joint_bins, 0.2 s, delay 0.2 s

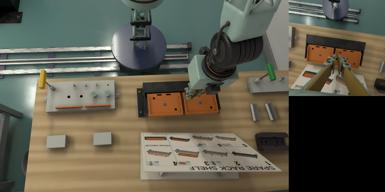R joints -11 45 111 -2 25 13, 738 138 156, -1 -1 -100, 0 100 -1, 8. Torso joints 310. Base. Camera 977 -108 871, -32 8 -94, 7 100 6

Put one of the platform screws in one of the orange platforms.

120 134 117 128 133 136 0 128 128 128 128
